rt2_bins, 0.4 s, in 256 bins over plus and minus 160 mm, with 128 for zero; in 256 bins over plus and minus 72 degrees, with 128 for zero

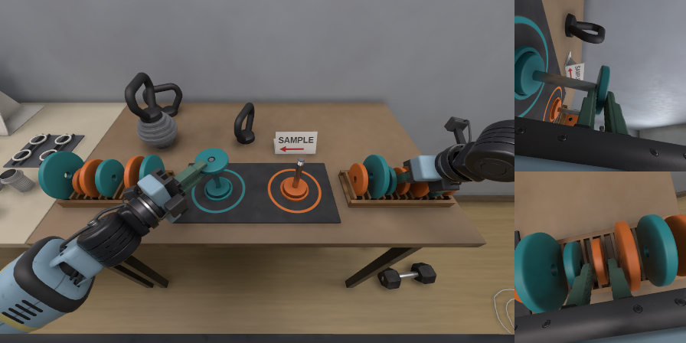R 523 -372 850, 45 0 -89, 1 -100 1, 24. L 512 127 901, 78 -62 0, 1 1 100, 13. Base. Head 0 50. Camera 209 0 1252, 64 0 -77, 0 -100 0

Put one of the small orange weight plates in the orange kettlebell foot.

0 129 128 126 128 128 128 255 128 128 92 131 131 128 254 128 128 128 128 128
